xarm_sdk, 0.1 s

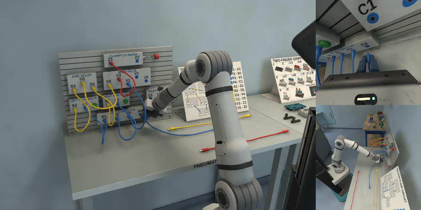R 503 -474 68, 65 -33 -69, -73 -53 -43, 12. Base. Camera 149 679 606, 22 -90 -37, -97 -24 0
arm.set_servo_cartesian([502.7, -473.6, 67.7, -147.9, -35.5, -74.0])
arm.set_gripper_position(96)
base.move(0.0, 0.0, 0.0)

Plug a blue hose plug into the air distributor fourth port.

arm.set_servo_cartesian([508.6, -481.7, 68.5, -147.8, -35.5, -74.1])
arm.set_gripper_position(0)
base.move(0.0, -0.1, 0.0)
